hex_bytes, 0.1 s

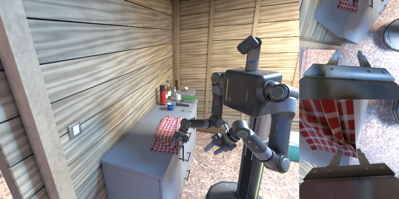R 155 802 1100, -39 91 -16, 90 34 -26, 50. L 293 580 753, -48 81 34, 87 47 12, 55. Camera 830, -2 34 94, 100 6 0

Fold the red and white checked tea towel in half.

8008008008008008008C0800800800800800800808
